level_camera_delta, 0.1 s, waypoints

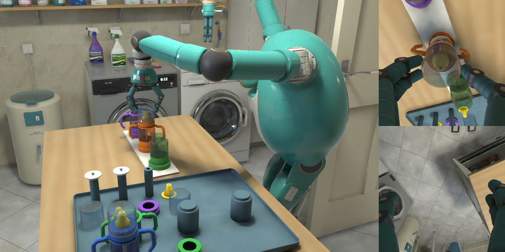R 88 243 1733, 0 100 0, -7 0 -100, 126, tips 0 -75 146, 12 74 147, -12 74 147. L -153 415 1202, 1 100 -1, 100 -1 -7, 52, tips 0 35 145, 12 -34 146, -12 -34 146. Base. Camera 580, 0 37 93, 100 0 0

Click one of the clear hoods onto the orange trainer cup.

R500500500 L500506500499499500484t500477494i500517497m500517497 B500500500
